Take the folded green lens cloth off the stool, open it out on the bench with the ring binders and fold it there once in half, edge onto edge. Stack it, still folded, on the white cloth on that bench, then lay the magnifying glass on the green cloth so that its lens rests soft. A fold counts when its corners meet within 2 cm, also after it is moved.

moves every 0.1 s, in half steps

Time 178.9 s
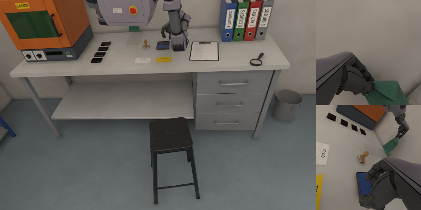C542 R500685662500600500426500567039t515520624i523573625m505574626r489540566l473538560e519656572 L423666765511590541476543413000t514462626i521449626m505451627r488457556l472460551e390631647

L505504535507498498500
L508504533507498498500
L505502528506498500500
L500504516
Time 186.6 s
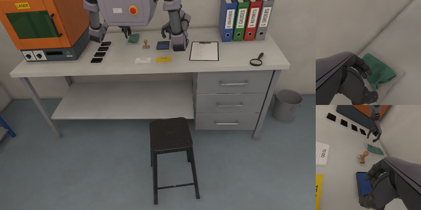C542 R500685662500600500426500567039t515520624i523573625m505574626r489540566l473538560e519656572 L412696713500600500466500406041t515481625i523425626m505425625r489460566l473463559e373648615

L451424450500534500500
L453426450500536500500
L457432453498534499500
L465442462498528499500
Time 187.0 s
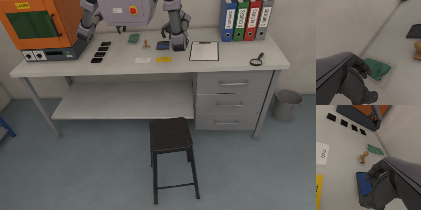C542 R500685662500600500426500567039t515520624i523573625m505574626r489540566l473538560e519656572 L402681702500600501444501417041t515481625i523425626m505425625r489460566l473463559e355641611

L474460472498518499500
L486478484498510499500
hold
hold
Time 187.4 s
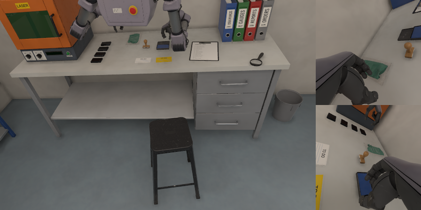C542 R500685662500600500426500567039t515520624i523573625m505574626r489540566l473538560e519656572 L399675698500600500437500422041t515481625i523425626m505425625r489460566l473463559e348637610

hold
hold
hold
L498500501
hold
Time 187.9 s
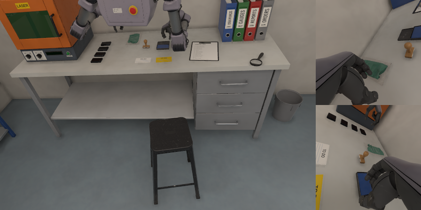C542 R500685662500600500426500567039t515520624i523573625m505574626r489540566l473538560e519656572 L398675699500600500437500422041t515481625i523425626m505425625r489460566l473463559e348637610

hold
hold
L508512515500494500500t500497500i500503500m500502500
L518526534500486500500t500494500i499507500m500505500
